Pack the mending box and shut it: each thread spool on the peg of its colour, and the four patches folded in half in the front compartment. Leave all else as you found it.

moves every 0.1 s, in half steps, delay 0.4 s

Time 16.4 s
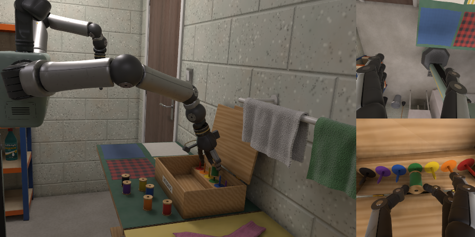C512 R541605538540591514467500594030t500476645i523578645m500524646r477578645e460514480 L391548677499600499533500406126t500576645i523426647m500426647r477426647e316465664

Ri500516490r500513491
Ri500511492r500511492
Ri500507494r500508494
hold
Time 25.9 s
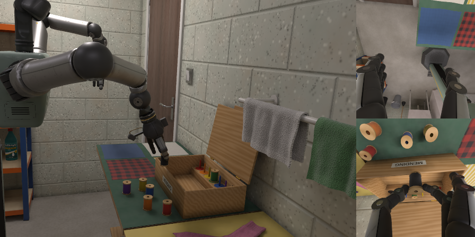C512 R494593524539591514467500594026t500478645i523578645m500521646r477579645e444508447 L391548677499600499533500406126t500576645i523426647m500426647r477426647e317465664

R571502476e510502514
R571504476e511504516
R569504475
R569504475
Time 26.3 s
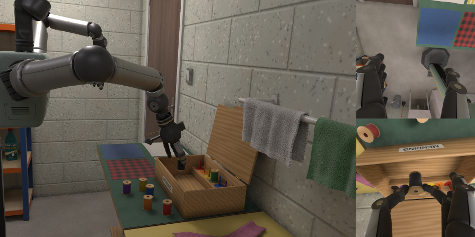C512 R510595519539591514467500594026t500478645i523578645m500521646r477579645e445509447 L391548677499600499533500406126t500576645i523426647m500426647r477426647e317465664

R569504475
R571504476
R571504476
R569504475
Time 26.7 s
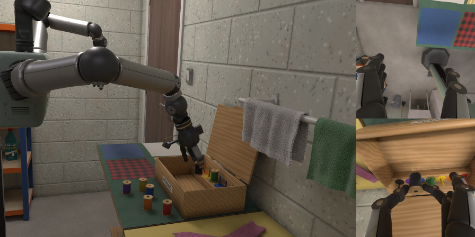C512 R526596513539591514467500594026t500478645i523578645m500521646r477579645e448510451 L391548677499600499533500406126t500576645i523426647m500426647r477426647e317465664

R565502477
R554502481
R543500485
R528500489
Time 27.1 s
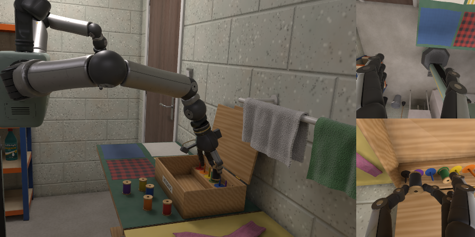C512 R542597508539591514467500594026t500478645i523578645m500521646r477579645e452513459 L391548677499600499533500406126t500576645i523426647m500426647r477426647e317465664

R515498494
hold
R498498498
hold
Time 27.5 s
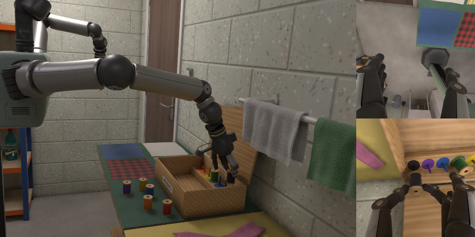C512 R552598505540591514467500594026t500478645i523578645m500521646r477579645e456515466 L391548677499600499533500406126t500576645i523426647m500426647r477426647e316465664

hold
R498500500
R498504502
R496506501
R496508501
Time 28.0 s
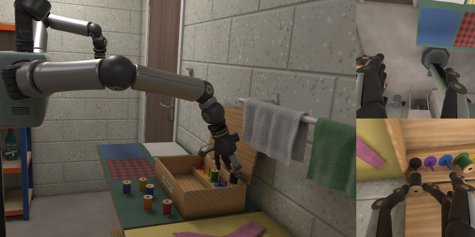C512 R553598504540591514467500594026t500478645i523578645m500521646r477579645e456515466 L391548677499600499533500406126t500576645i523426647m500426647r477426647e316465664

R498508500
R498508500
R498508500
R496510499
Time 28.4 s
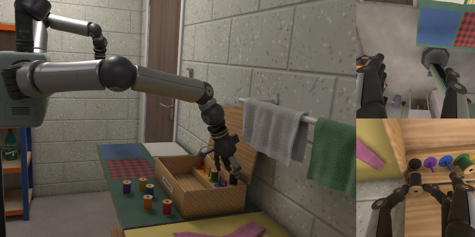C512 R553600505540591514467500594026t500478645i523578645m500521646r477579645e456516466 L391548677499600499533500406126t500576645i523426647m500426647r477426647e317465664

R496510499e505504509
R498510500e504502511
R498508500
R496506499
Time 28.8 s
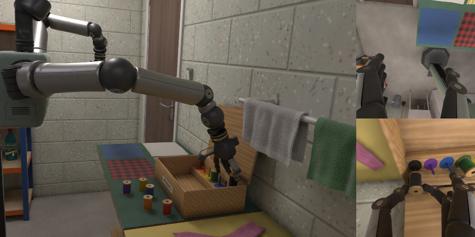C512 R553602505540591514467500594026t500478645i523578645m500521646r477579645e456517466 L391548677499600499533500406126t500576645i523426647m500426647r477426647e317465664

R498504500
R498502500
hold
R498498500
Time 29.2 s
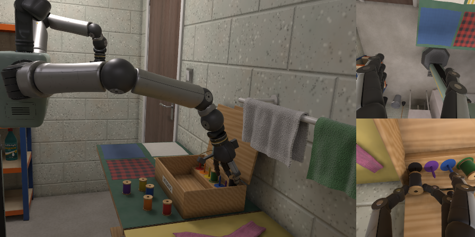C512 R553604505540591514467500595026t500478645i523578645m500521646r477579645e457517467 L391548677499600499533500406126t500576645i523426647m500426647r477426647e317465664

R498496498
hold
hold
hold
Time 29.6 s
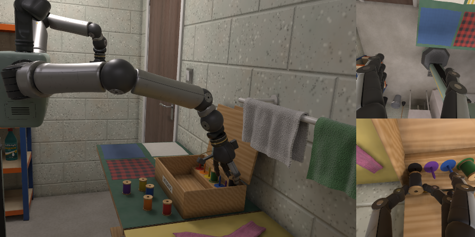C512 R553605505540591514467500594026t500478645i523578645m500522646r477579645e457517467 L391548677499600499533500406126t500576645i523426647m500426647r477426647e317465664

hold
Rt500504499m500493498
Rt500499500m500499500
R498496500m500501500
Rt500499500
Rt500499500m500500499
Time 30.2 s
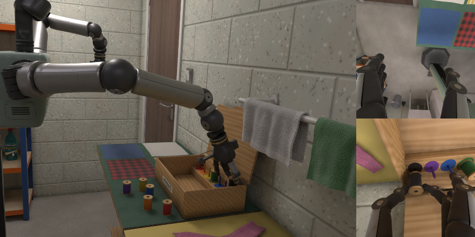C512 R553604505540591514467500594026t500478645i523578645m500522646r477579645e457517467 L391548677499600499533500406126t500576645i523426647m500426647r477426647e317465664

Rt500498500m500501500
Rt500494500i500502499m500505500r500502499
Rt500492500i500513493m500507500r500512493
Rt500494500i500514492m500505500r500514492
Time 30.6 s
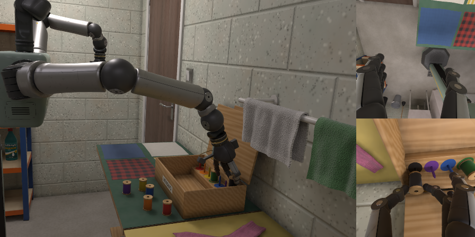C512 R553604505540591514467500595029t500476645i523578645m500524647r477579645e457517467 L391548677499600499533500406126t500576645i523426647m500426647r477426647e317465664

Ri500514492r500513491
Ri500513491r500512491
Ri500510492r500510492
hold
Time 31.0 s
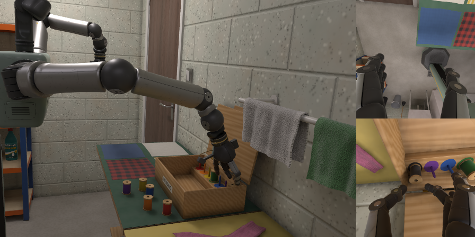C512 R553604505540591514467500594041t500470645i523587641m500529646r477588640e457517467 L391548677499600499533500406126t500576645i523426647m500426647r477426647e317465664

Ri500504496
R498496500i500503498
Rr500501499
R498496500i500504496
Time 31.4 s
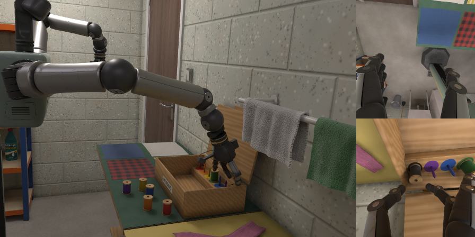C512 R553604505540591514467500594043t500469645i523598633m500530646r477601631e457517467 L391548677499600499533500406126t500576645i523426647m500426647r477426647e317465664

hold
Ri500502498
hold
hold
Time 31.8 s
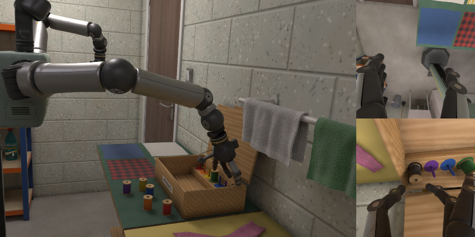C512 R553604505540591514467500594043t500469645i523601631m500530646r477602629e457517467 L391548677499600499533500406126t500576645i523426647m500426647r477426647e317465664

hold
hold
R496498499
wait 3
R494490499500500502500
R490484496499500506500
R485474495497500508500
R478468496496500510500
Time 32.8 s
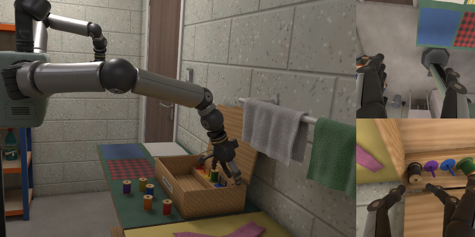C512 R553604505540591514467500594043t500469645i523603629m500530646r477602629e457517467 L391548677499600499533500406126t500576645i523426647m500426647r477426647e317465664

R461472501496498510500
R444480505497498508500
R430490508
R421496513
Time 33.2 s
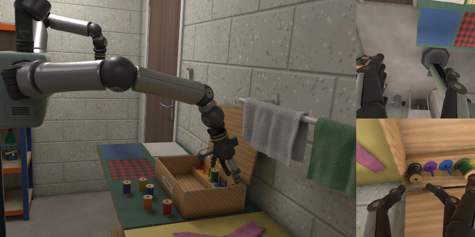C512 R551600504536592513467500594043t500469645i523603629m500530646r477602629e456514468 L391548677499600499533500406126t500576645i523426647m500426647r477426647e317465664

R418498516
R418498516e477490459
R416500516
R420500517
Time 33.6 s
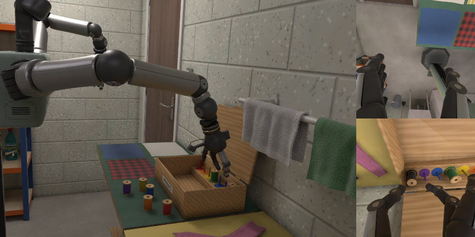C512 R538597506532594511466500594043t500469645i523603629m500530646r477602629e452511458 L391548677499600499533500406126t500576645i523426647m500426647r477426647e317465664

R418502516
R418500514
R418500514
R418500516
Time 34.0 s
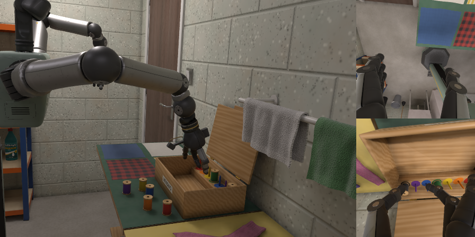C512 R520597510532594511467500594043t500469645i523603629m500530646r477602629e447510449 L391548677499600499533500406126t500576645i523426647m500426647r477426647e317465664

R418502516e490496488
R418504516
R420510515
R420514515
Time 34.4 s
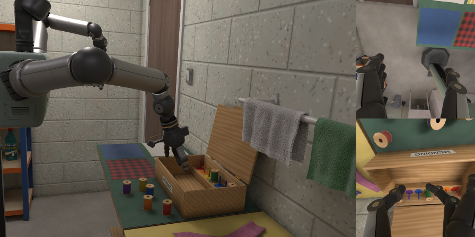C512 R503597513532594511467500594043t500469645i523603629m500530646r477602629e443511444 L391548677499600499533500406126t500576645i523426647m500426647r477426647e317465664

R420518515
R421522513
R418524514e510498512
R421522513e513494518
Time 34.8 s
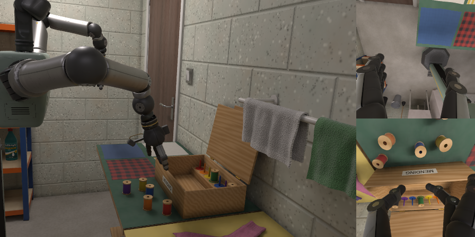C512 R486599517532594511467500594043t500469645i523603629m500530646r477602629e441511442 L391548677499600499533500406126t500576645i523426647m500426647r477426647e317465664

R423526513
R431534512
R452544508
R473554502
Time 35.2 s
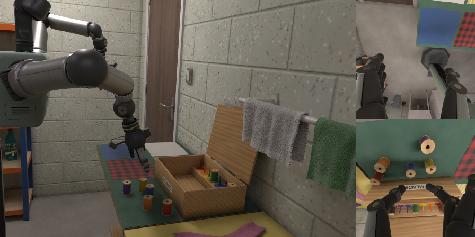C512 R468604520532594511467500594043t500469645i523603629m500530646r477602629e443511444 L391548677499600499533500406126t500576645i523426647m500426647r477426647e317465664

R490550498
R496542497
R496528499
R496518499
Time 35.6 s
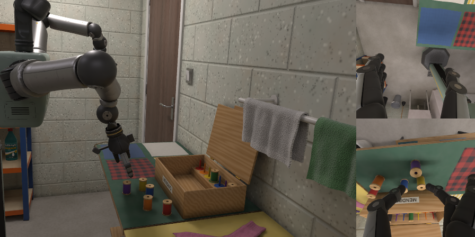C512 R456612523532594511467500594043t500469645i523603629m500530646r477602629e448515450 L391548677499600499533500406126t500576645i523426647m500426647r477426647e317465664

hold
hold
hold
Rt500503500m500497500
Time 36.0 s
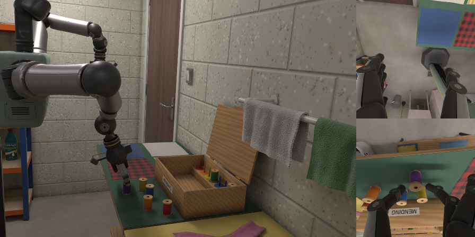C512 R455621523532594511466500594043t500469645i523603629m500530646r477602629e449520451 L391548677499600499533500406126t500576645i523426647m500426647r477426647e317465664

Rt500505500m500495500
hold
Rt500505500m500495500
Rt500505500m500495500
Rt500505500m500495500
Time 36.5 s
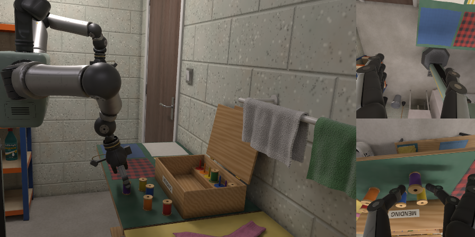C512 R455621523532594511466500594041t500470645i523603629m500528646r477602629e449520450 L391548677499600499533500406126t500576645i523426647m500426647r477426647e317465664

Rt500505500m500495500
Rt500502499m500497499
Rt500504498i500496503m500492497r500497503
Rt500507497i500494505m500487495r500494505
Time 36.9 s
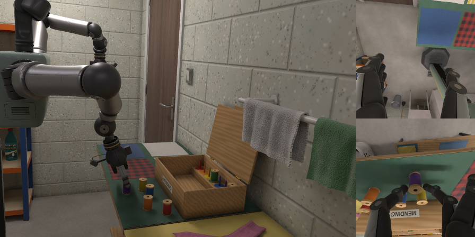C512 R455621523532594511466500594030t500475645i523603629m500523647r477602629e449520450 L391548677499600499533500406126t500576645i523426647m500426647r477426647e317465664

Rt500508498i500494505r500494505
Ri500494505m500488496r500494505
Rt500508498i500494505r500494505
Ri500493505r500493505
Ri500493504r500493505
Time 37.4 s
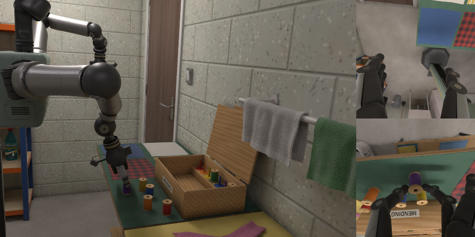C512 R455621523532594511466500594027t500476644i523599632m500521646r477599632e449520450 L391548677499600499533500406126t500576645i523426647m500426647r477426647e317465664

R500494500i500493504
R500486498i500493504r500496503e500486502
R500470498i500493504
R500456500i500493504r500499500
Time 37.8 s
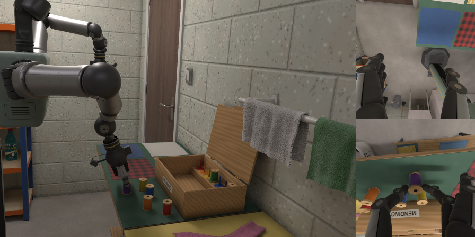C512 R455621523532594511466500594027t500477645i523591638m500521646r477591638e449520450 L391548677499600499533500406126t500576645i523426647m500426647r477426647e317465664

R500442500500502498500
R504430499i500496502r500502499
R521430497
R543440495
